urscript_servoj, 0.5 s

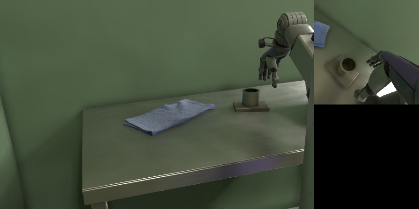R joints -36 121 127 0 -84 -1, 551 388 106, 0 -1 -100, 79 61 0, 85, tips 15 -3 122, 22 98 121, 4 97 123, -13 99 119, -28 96 101. Torso joints 398. Camera -543 153 388, 80 52 -31, 53 -85 -6
servoj([-0.6315, 2.1059, 0.127, 0.0084, -1.4617, -0.0219])
rq_move(22)
set_thumb([0.015, -0.003, 0.122])
set_index([0.022, 0.098, 0.121])
set_middle([0.004, 0.097, 0.123])
set_ring([-0.013, 0.099, 0.119])
set_little([-0.028, 0.096, 0.101])
set_torso([0.398])

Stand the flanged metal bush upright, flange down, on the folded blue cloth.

servoj([-0.6591, 2.1034, 0.130, 0.0068, -1.4603, -0.0209])
rq_move(21)
set_middle([0.004, 0.098, 0.123])
set_ring([-0.013, 0.098, 0.119])
set_little([-0.028, 0.097, 0.101])
